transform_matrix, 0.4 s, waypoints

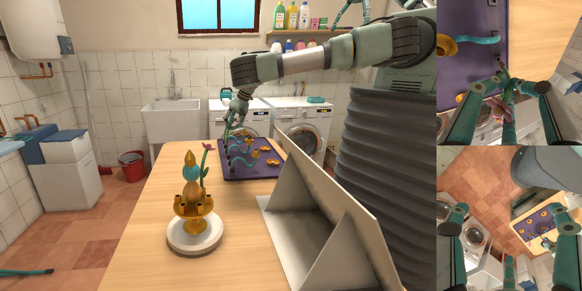R 363 -126 570, 0 0 -100, 0 100 0, 142, tips 0 -82 147, 71 41 147, -71 41 147. L 567 376 151, 32 26 -91, -11 97 23, 2, tips 0 9 144, 8 -5 144, -7 -5 144. Base. Camera -266 885 452, 82 -44 -38, -48 -88 -2
right matrix: -1.000 0.002 -0.003 0.363 0.002 1.000 0.001 -0.126 0.003 0.001 -1.000 0.570; gripper: 0.142; thumb: 0.000 -0.082 0.147; index: 0.071 0.041 0.147; middle: -0.071 0.041 0.147
left matrix: -0.942 -0.110 0.318 0.567 -0.026 0.966 0.258 0.376 -0.335 0.234 -0.913 0.151; gripper: 0.002; thumb: 0.000 0.009 0.144; index: 0.008 -0.005 0.144; middle: -0.007 -0.005 0.144
base: 0.000 0.000 0.000

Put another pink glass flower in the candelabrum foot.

right matrix: -1.000 0.002 -0.004 0.362 0.002 1.000 0.000 -0.125 0.004 0.000 -1.000 0.571
left matrix: -0.927 0.164 0.337 0.434 0.236 0.953 0.188 0.458 -0.290 0.254 -0.923 0.206; gripper: 0.023; thumb: 0.000 -0.013 0.130; index: -0.020 0.011 0.121; middle: 0.020 0.011 0.121
